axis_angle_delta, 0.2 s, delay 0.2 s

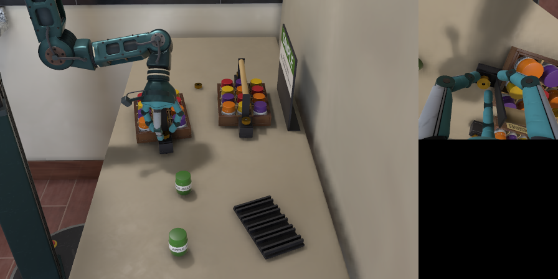R 309 -157 906, 0 0 -100, 48 88 0, 40, tips 0 -26 152, 25 15 152, -26 15 152. Base. Camera -4 -1166 1632, 34 74 -59, 91 -42 -1

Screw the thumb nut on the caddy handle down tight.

position: 1.6 0.0 0.0; rotation: 0.00 0.01 1.00 31.7; gripper: 4.2; thumb: 0.0 -0.3 0.1; index: 0.0 0.0 0.0; middle: 0.0 0.0 0.0
base: 0.0 0.0 0.0
